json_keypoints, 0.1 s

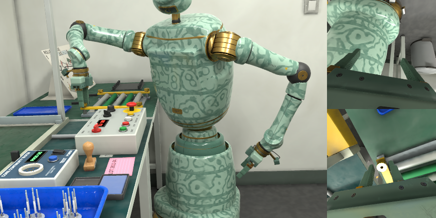R 486 -249 821, 0 0 -100, -86 -52 0, 40. L 28 258 485, 23 -59 -77, 93 37 -1, 110. Base. Camera 1315 1020 1165, -70 -67 -25, -68 73 -4
{"right": {"points": [486.4, -249.4, 941.3, 511.8, -233.8, 821.3, 460.6, -264.6, 821.3]}, "left": {"points": [0.4, 329.0, 577.8, 88.2, 282.3, 484.3, -32.6, 234.2, 485.4]}, "base": [0.0, 0.0, 0.000]}

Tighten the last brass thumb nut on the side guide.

{"right": {"points": [487.0, -249.4, 940.7, 504.7, -224.2, 820.7, 468.6, -274.5, 820.8]}, "left": {"points": [0.5, 328.9, 577.9, 88.2, 282.2, 484.4, -32.5, 234.1, 485.4]}, "base": [0.2, -0.1, 0.000]}
